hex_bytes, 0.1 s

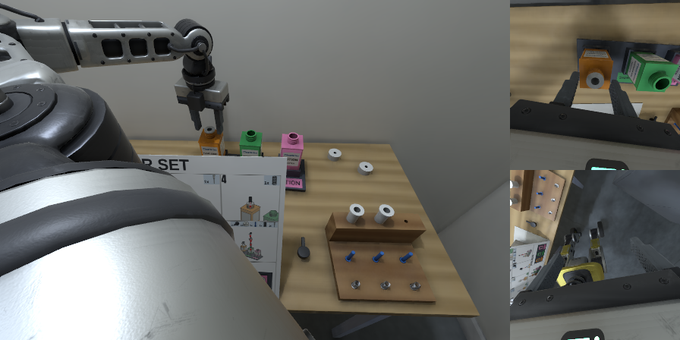R 291 128 -64, 0 100 0, 62 0 -78, 110. L -120 378 484, 0 100 0, 96 0 -27, 50. Base. Head 52 49. Camera 532, 0 75 66, 100 0 0

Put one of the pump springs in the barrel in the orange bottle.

8008008008008008000007FA81B78B8008008008B0800800800800800
